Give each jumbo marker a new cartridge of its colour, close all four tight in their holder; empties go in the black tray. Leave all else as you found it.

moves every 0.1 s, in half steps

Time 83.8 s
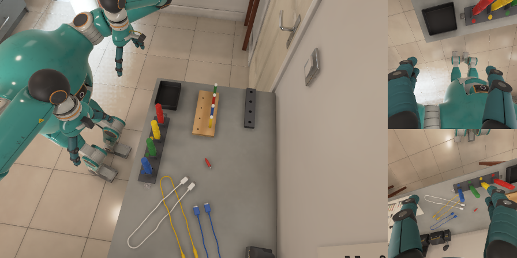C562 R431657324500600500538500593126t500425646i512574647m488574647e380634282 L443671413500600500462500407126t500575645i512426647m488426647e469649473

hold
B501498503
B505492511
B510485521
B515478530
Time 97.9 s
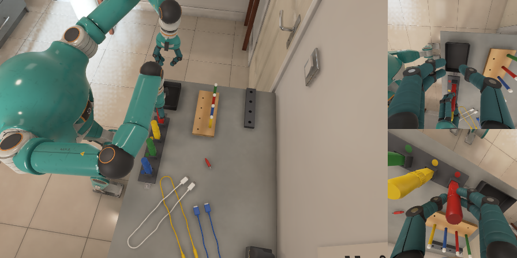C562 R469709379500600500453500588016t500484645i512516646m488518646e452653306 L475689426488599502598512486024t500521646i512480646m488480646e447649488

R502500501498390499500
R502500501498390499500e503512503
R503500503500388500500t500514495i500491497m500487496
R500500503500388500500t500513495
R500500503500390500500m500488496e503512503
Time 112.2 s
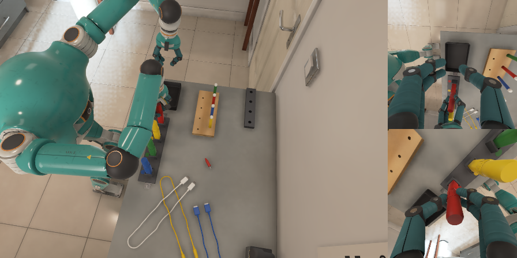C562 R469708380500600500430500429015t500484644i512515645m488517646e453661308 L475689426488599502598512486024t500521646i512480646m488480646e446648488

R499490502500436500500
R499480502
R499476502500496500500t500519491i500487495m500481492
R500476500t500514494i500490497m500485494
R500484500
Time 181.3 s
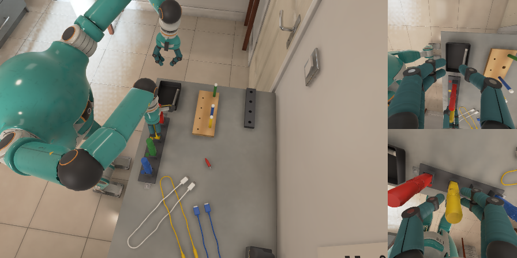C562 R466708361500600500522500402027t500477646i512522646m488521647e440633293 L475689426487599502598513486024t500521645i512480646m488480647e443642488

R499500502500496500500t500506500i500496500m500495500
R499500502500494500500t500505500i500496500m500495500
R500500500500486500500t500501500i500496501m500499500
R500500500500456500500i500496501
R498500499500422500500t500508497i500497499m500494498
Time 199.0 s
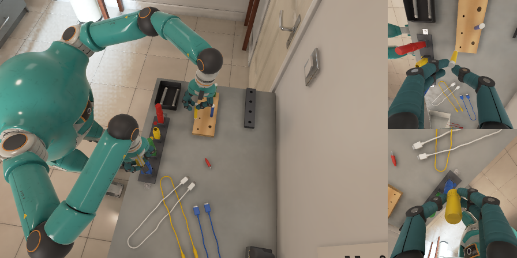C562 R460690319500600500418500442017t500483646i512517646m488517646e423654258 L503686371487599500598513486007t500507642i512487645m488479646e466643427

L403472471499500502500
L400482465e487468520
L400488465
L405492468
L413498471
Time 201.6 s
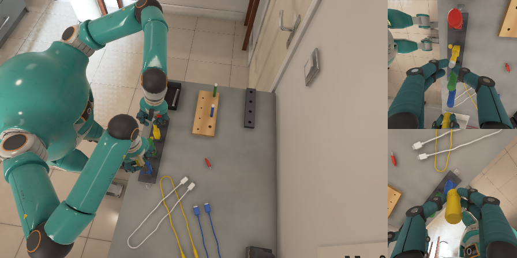C562 R460690319500600500418500442017t500483646i512517646m488517646e423654258 L466695359486599500598514486007t500507642i512487645m488479646e464638433

L497558500
L497558500
L500550500e507516501
L500538500
L502526501
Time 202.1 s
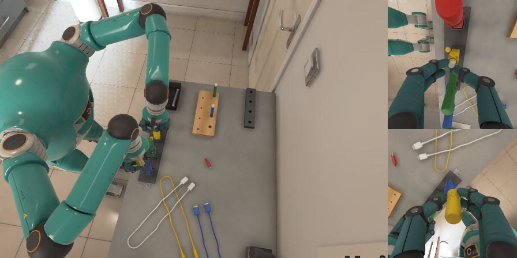C562 R460690319500600500418500442017t500483646i512517646m488517646e423654258 L466709359486599500598514486007t500507642i512487645m488479646e466643433

L502512501
hold
hold
Lt500497499i500505498
L500498500t500499500i500501500
Lt500501500i500499500m500498500
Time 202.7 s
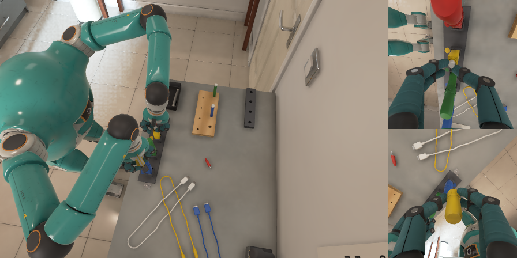C562 R460690319500600500418500442017t500483646i512517646m488517646e423654258 L466709359486599500598514486008t500508643i512486645m488479646e466644433

L500494500t500503500i500498500m500497500
L500474500t500504500i500497500m500496500
L503450500501500498500m500499500
L502428501503500497500t500507501m500503500
R500500503 L501418508t500508502i500498501m500504500
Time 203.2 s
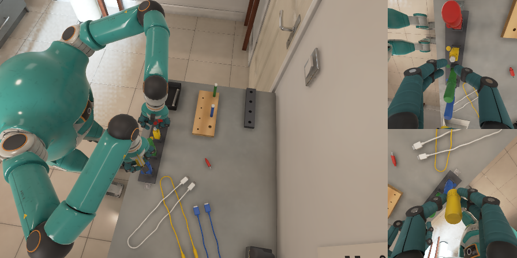C562 R460690319500600500418500442017t500483646i512517646m488517646e423654258 L467702359487599500598513486015t500512643i512483645m488476646e465639433

R504500524500496500500 L503430531503500500500t500507502i500498501
R507500549500490500500e535494533 L506454556503500500500t500505501i500498501
R510500577500484500500e551490551 L512480584t500503501e487490577
R512498597500480500500e563492569 L516496605i500499500
R514498607500478500500e566492581 L515502612i500499500
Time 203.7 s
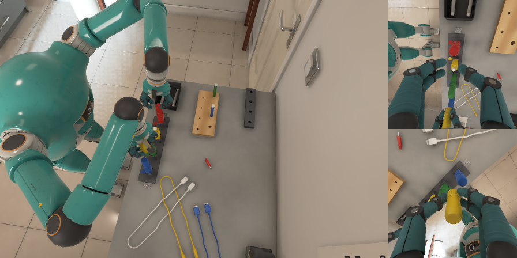C562 R462690334500600500425500433017t500483646i512517646m488517646e434652269 L469688377488599501598512486024t500521645i512481646m488479646e461635449

R516500605500478500500 L513504611t500501500
R515504602500480500500 L510502608
R514512594500482500500 L510500603
R509530566501486498500 L509500582
R505546535501492498500 L507500555
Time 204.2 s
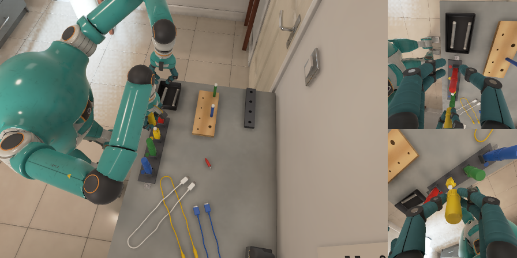C562 R466693360500600499438499421017t500483646i512517646m488517646e447653290 L472689405488599501598513486025t500522645i512480646m488479646e453639473

R503550513t500514494m500488495e508522506 L504500524
R502546504e502518494
R502528501
R500508500t500515494i500491497m500487495
Ri500490497m500486495
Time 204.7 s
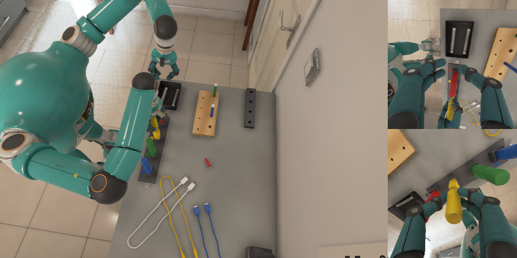C562 R466702362500600500439500421016t500484645i512517646m488517646e448658291 L473689408487599502598513486025t500522645i512480646m488479646e452640476

Rt500516494
R500502500
R500508497t500515494
R500516497
R500522497
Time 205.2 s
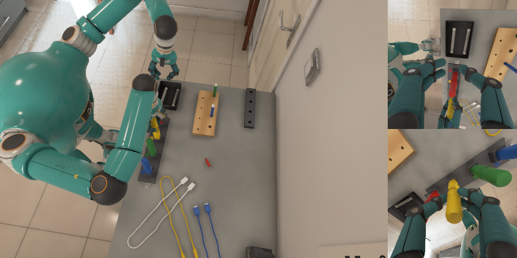C562 R466704361500600500439500421016t500484645i512517646m488517646e448659290 L473689408487599502598513486025t500522645i512480646m488479646e452640476

R498522499t500514495m500487496
R500518500
R500514500500502500500t500513495i500491497
R501508498500516500500m500488496
R501504498500532500500t500512495i500492497m500489496
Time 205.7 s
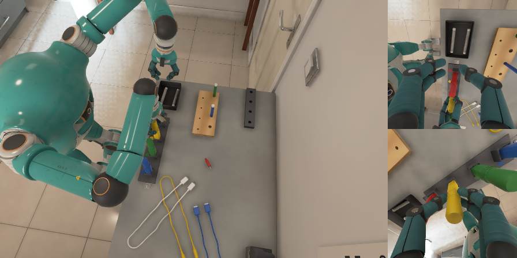C562 R466708361500600500435500424016t500484646i512517646m488517647e448661289 L473689408487599502598513486025t500522645i512480646m488479646e452640476

R501504498500550500500t500513495i500491497m500488496
R501504498500568500500t500514494m500487495e497488500
R500504497500588500500i500490497m500486495
R501504496500604500500
R501504496500610500500t500515494e495486496
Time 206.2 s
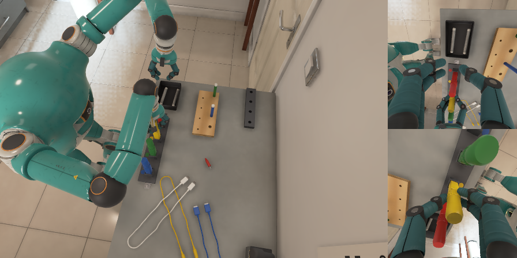C562 R466708361501600500401501483016t500484645i512517646m488517646e448659289 L473689408487599502598513486025t500522645i512480646m488479646e452640476

R501504496499610502500
R498504496499610502500
R497504497500612500500e494484495
R497504497500612500500
R497504497500612500500
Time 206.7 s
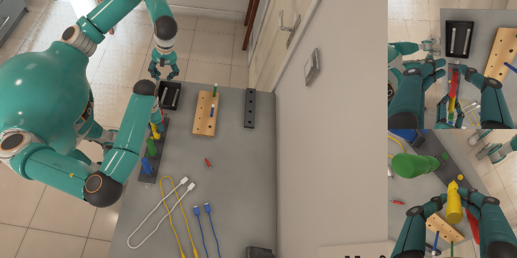C562 R466708360500600500435500576016t500484645i512517646m488517646e446654288 L473689408487599502598513486025t500522645i512480646m488479646e452640476

R498504499500612500500e494480501
R498504499500612500500
R496502499500612500500
R496502499502612501500e495482503
R497504500502610501500
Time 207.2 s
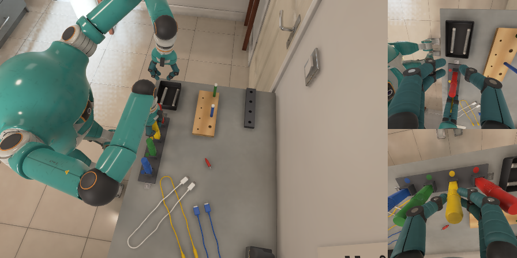C562 R465708360500600500533500594016t500484645i512517646m488517647e445649288 L473689408487599502598513486025t500522645i512480646m488479646e452640476

R497504500499612502500e495480506
R497504503499612502500
R499504502500610500500
R499504502500610500500e493478505
R499504502500612500500 L500500500
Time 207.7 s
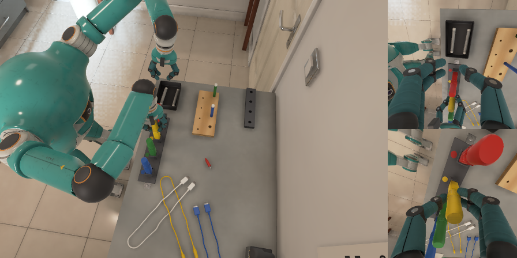C562 R465709361500600500598500519016t500484645i512517646m488517646e443644289 L473689408487599502598513486025t500522645i512480646m488479646e452640476

R500504503500612500500
R500504503500610500500e494478511
R502504501500610500500
R502504501500612500500
R502502501502612501500e491476508
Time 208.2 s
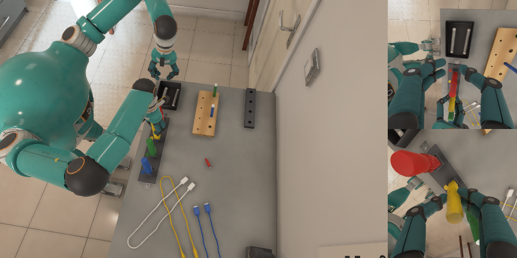C562 R465709361500600500573500432016t500484645i512517646m488517646e442638292 L472689408487599502598513486025t500522645i512480646m488479646e452640476

R503502500500604500500
R503502500500566500500
R500502500
hold
hold
R500500500500498500500t500507497i500495498m500493497
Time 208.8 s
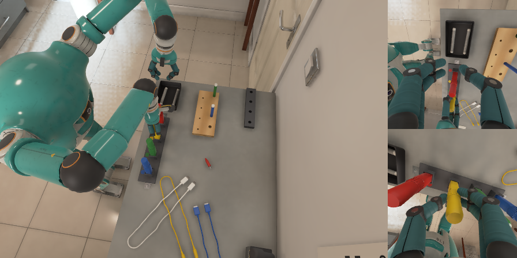C562 R466709361500600500522500402016t500484645i512517646m488517646e440635293 L473689408487599502598513486025t500522645i512480646m488479646e452640476

R501500498500488500500t500500499i500499500m500499500
R500500497500454500500t500499500i500502500m500501500
R498500499500418500500t500498500i500503500m500503500e505514494
R497500500500398500500t500497500i500504500m500504500
R497498500500392500500t500494500i500505500m500506500
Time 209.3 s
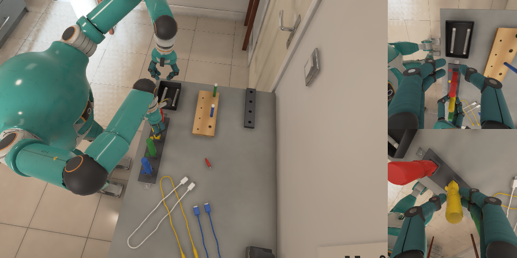C562 R465709361500600500568500427023t500480646i512520646m488520647e441638291 L473689408487599502598513486025t500522645i512480646m488479646e452640476

R498500499500390500500e508522493
R498500499500390500500i500502500m500502500
R500500497500390500500t500499500
R500500497500390500500e507520495
R500500497500390500500
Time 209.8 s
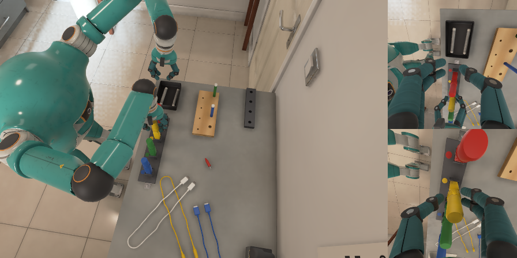C562 R465709361500600500598500522031t500475646i512524646m488524647e443644289 L473689408487599502598513486025t500522645i512480646m488479646e452640476

R500500497500390500500
R500502497500390500500e505518497
R501500498500390500500
R501500498500390500500
R503502500500390500500e506518499
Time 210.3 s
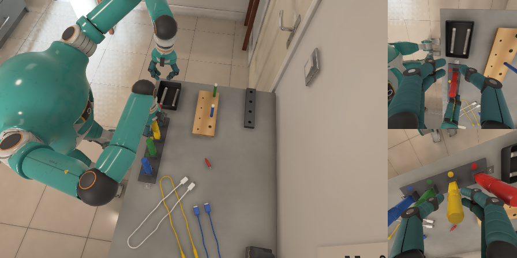C562 R465708360500600500530500595031t500475646i512524646m488524647e445650288 L473689408487599502598513486025t500522645i512480646m488479646e452640476

R503502500500390500500
R502500501500388500500
R500500500500390500500e504514501
R502500501500390500500
R503500503498390499500
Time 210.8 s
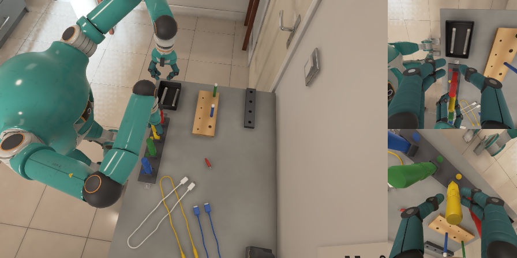C562 R466709360500600500432500574031t500475646i512524646m488524647e446655288 L473689408487599502598513486025t500522645i512480646m488479646e452640476

R503502503500390500500e504514501
R502500501500390500500
R502500501500390500500
R502500501500388500500e505514504
R502500501500390500500
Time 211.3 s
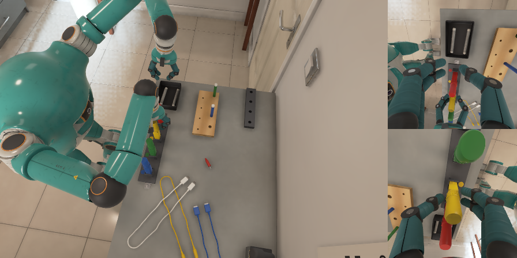C562 R466709361500600500402500479031t500475646i512524646m488524647e448659289 L473689408487599502598513486025t500522645i512480646m488479646e452640476

R499500502500390500500
R499502502500396500500e505510504
R500500500500436500500
R500498500500478500500
hold
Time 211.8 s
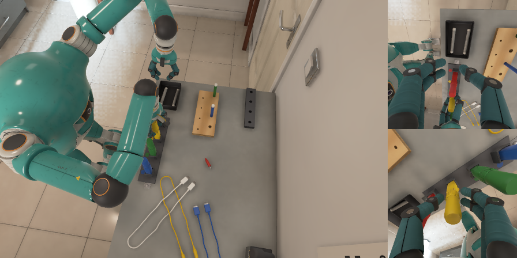C562 R466709361500600500439500421031t500475646i512524646m488524647e448661289 L473689408487599502598513486025t500522645i512480646m488479646e452640476

hold
Rt500505500i500496500m500496500
R500500500500502500500i500495500m500495500
R500500500500506500500t500505500m500495500
R500500500500516500500t500505500i500495500m500495500
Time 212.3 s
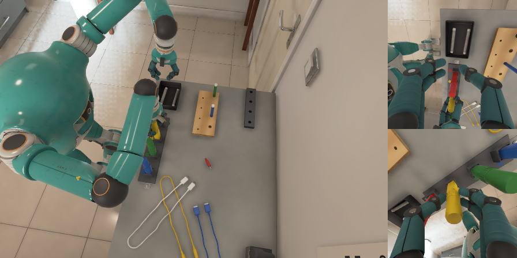C562 R466709361500600500436500423022t500480646i512519646m488519647e448661289 L473689408487599502598513486025t500522645i512480646m488479646e452640476

R500500500500546500500t500503499i500498499m500498499
R501500498500576500500t500515494i500490496m500489496
R501500498500596500500t500524488i500483493m500481492e495486496
R500498497500606500500 Le497496500
R500498497498610499500t500522489i500483493m500481492
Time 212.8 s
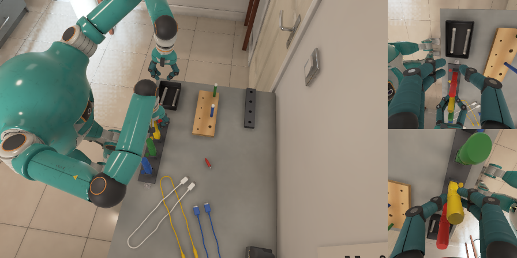C562 R466708360500600500400500492016t500484644i512516645m488517646e448658289 L473689408487599502598513486025t500522645i512480646m488479646e452640476

R500498497498612499500t500524488i500481493m500479492
R498500499500612500500
R498500499500610500500e494480498
R498500499500610500500
R498500499500610500500t500523489i500483493m500480492
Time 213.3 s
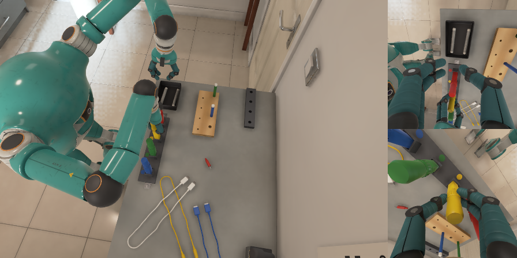C562 R466709360500600500443500582015t500484644i512516646m488517646e446654288 L473689408487599502598513486025t500522645i512480646m488479646e452639476

R497500500500610500500e494482498
R496500499500610500500t500522490m500481493
R497500500500610500500
R498502499500610500500t500521490i500484494m500482493e493478502
R500502500500612500500
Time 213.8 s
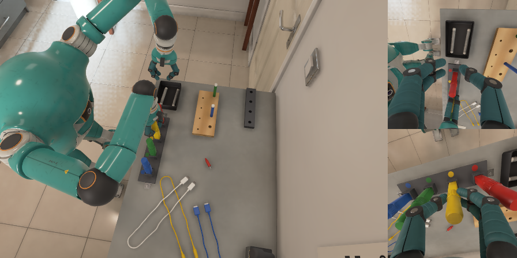C562 R465709360500600500543500590016t500484645i512516646m488517646e445649288 L473689408487599502598513486025t500522645i512480646m488479646e452639476

R499500502499610502500t500520490i500485494m500483493
R499500502499610502500
R499498502500610500500t500520491e493478505
R499498502500610500500
R497498503500612500500
